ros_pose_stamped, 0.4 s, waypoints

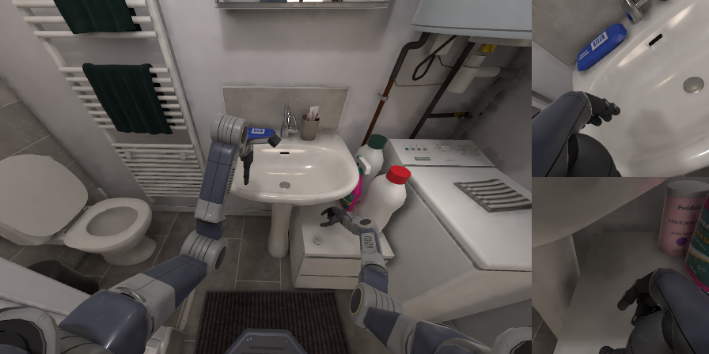R 628 -265 62, 16 60 -79, 97 -26 0, 30, tips 15 15 125, 15 78 125, 6 44 74, -10 40 66, -21 39 60. L 587 78 410, 0 0 -100, -100 0 0, 96, tips 15 12 123, 21 -106 124, 4 -106 125, -13 -107 122, -28 -104 102. Camera 117 2 810, 73 2 -68, 3 -100 0
right_pose: {position: {x: 0.6283, y: -0.2648, z: 0.0623}, orientation: {x: -0.750, y: -0.575, z: -0.261, w: 0.198}}
right_gripper: {position: 0.0305}
right_thumb: {thumb_x: 0.0151, thumb_y: 0.0155, thumb_z: 0.1247}
right_index: {index_x: 0.0154, index_y: 0.0784, index_z: 0.1254}
right_middle: {middle_x: 0.0062, middle_y: 0.0435, middle_z: 0.0740}
right_ring: {ring_x: -0.0098, ring_y: 0.0401, ring_z: 0.0660}
right_little: {little_x: -0.0215, little_y: 0.0391, little_z: 0.0598}
left_pose: {position: {x: 0.5871, y: 0.0782, z: 0.4101}, orientation: {x: 0.707, y: -0.707, z: -0.001, w: 0.000}}
left_gripper: {position: 0.0960}
left_thumb: {thumb_x: 0.0150, thumb_y: 0.0120, thumb_z: 0.1231}
left_index: {index_x: 0.0211, index_y: -0.1057, index_z: 0.1242}
left_middle: {middle_x: 0.0040, middle_y: -0.1062, middle_z: 0.1253}
left_ring: {ring_x: -0.0126, ring_y: -0.1069, ring_z: 0.1215}
left_little: {little_x: -0.0282, little_y: -0.1044, little_z: 0.1022}

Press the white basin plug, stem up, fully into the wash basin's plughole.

right_pose: {position: {x: 0.5347, y: -0.2472, z: 0.0653}, orientation: {x: -0.786, y: -0.562, z: -0.208, w: 0.151}}
right_thumb: {thumb_x: 0.0153, thumb_y: 0.0151, thumb_z: 0.1247}
right_index: {index_x: 0.0154, index_y: 0.0786, index_z: 0.1254}
right_middle: {middle_x: 0.0061, middle_y: 0.0435, middle_z: 0.0741}
right_ring: {ring_x: -0.0098, ring_y: 0.0401, ring_z: 0.0661}
right_little: {little_x: -0.0213, little_y: 0.0392, little_z: 0.0599}
left_pose: {position: {x: 0.5869, y: 0.0782, z: 0.4102}, orientation: {x: 0.707, y: -0.707, z: 0.000, w: 0.000}}
